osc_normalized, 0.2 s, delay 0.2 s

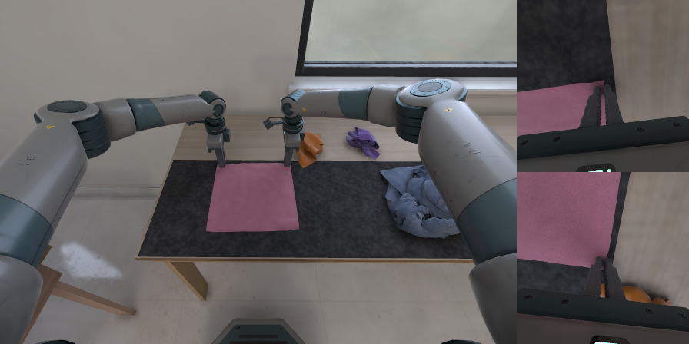R 725 -114 16, 0 0 -100, 100 0 0, 8. L 720 144 16, 0 0 -100, 100 0 0, 9. Base. Head 0 49. Camera 136 0 637, 66 0 -76, 0 -100 0

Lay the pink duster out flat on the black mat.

[-0.014, 0.002, -0.001, 0.000, 0.000, 0.000, 0.97, -0.009, 0.000, -0.001, 0.000, 0.000, 0.000, 1.00, 0.000, 0.000, 0.000, 0.000, 0.000]
